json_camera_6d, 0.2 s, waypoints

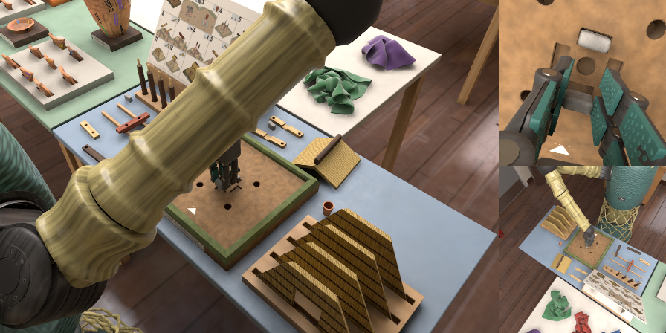R -68 27 1137, -1 70 72, 71 51 -49, 29. Base. Camera 877, 0 -70 -72
{"arm": {"position": [-0.068, 0.027, 1.137], "rotation": [0.704, -0.507, 0.498, 0.710, 0.509, -0.487], "gripper": 0.029}, "base": [0.000, 0.000, 0.000]}

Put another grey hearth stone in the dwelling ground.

{"arm": {"position": [-0.068, 0.030, 1.140], "rotation": [0.697, -0.514, 0.501, 0.717, 0.501, -0.485], "gripper": 0.021}, "base": [0.000, 0.000, 0.000]}
